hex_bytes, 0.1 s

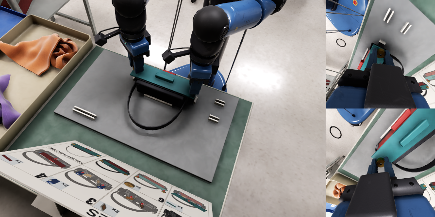R -68 547 481, 0 100 0, 50 0 -86, 22. L 110 545 402, 0 100 -1, -9 -1 -100, 22. Base. Camera 632, 2 86 51, 100 -3 0

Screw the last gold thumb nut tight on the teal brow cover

8008008007FB7FEAAADE68008008007FD808A9CDE7800800800
